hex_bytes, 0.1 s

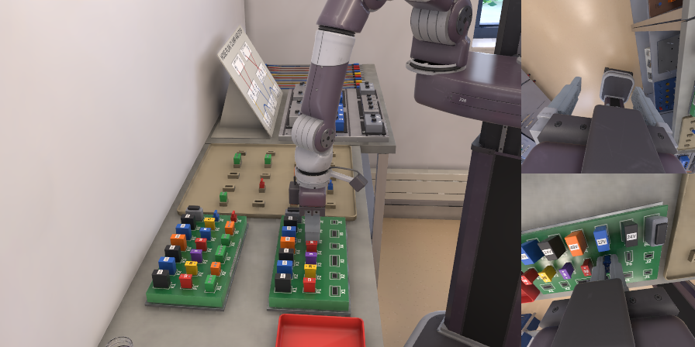R 81 596 867, 0 100 0, 12 0 99, 12. L 418 450 539, 0 100 0, -81 0 59, 94. Base. Camera 644, -2 46 89, 100 4 0

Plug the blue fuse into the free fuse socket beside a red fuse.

800800800800800800FFF800800800800800800000800800800
